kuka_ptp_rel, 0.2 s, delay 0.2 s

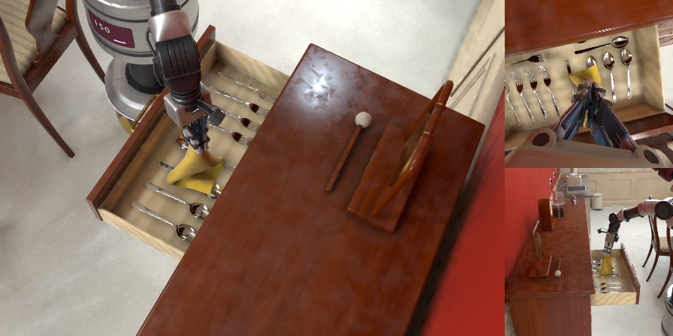R joints -46 35 82 5 50 -21, 431 444 168, 10 20 -97, 90 -43 0, 3. Torso joints 28. Camera 906 733 1274, -39 -12 -91, -46 88 8

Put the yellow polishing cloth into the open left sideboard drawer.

PTP_REL {A1 -1.54, A2 -0.01, A3 4.77, A4 0.01, A5 -4.84, A6 1.22}
GRIP(5.0)
